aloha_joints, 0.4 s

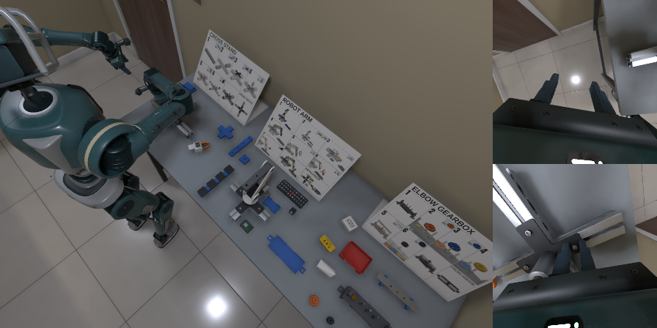R joints 77 2 -106 72 -97 71 -82, 454 44 59, 0 0 -100, 43 90 0, 18. L joints 78 60 -90 110 -117 72 13, 494 276 169, 34 4 -94, -62 -74 -26, 60. Torso joints 466. Base. Camera -97 -740 1158, 41 20 -89, 53 -85 5
[1.367, 1.039, -1.571, 1.919, -2.038, 1.265, 0.230, 0.54, 1.347, 0.035, -1.843, 1.250, -1.699, 1.238, -1.425, 0.16, 0.466, 0.000, 0.000, 0.000]

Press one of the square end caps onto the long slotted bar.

[1.367, 1.039, -1.571, 1.919, -2.038, 1.265, 0.230, 0.54, 1.362, 0.032, -1.865, 1.249, -1.671, 1.221, -2.280, 0.16, 0.466, 0.000, 0.000, 0.000]
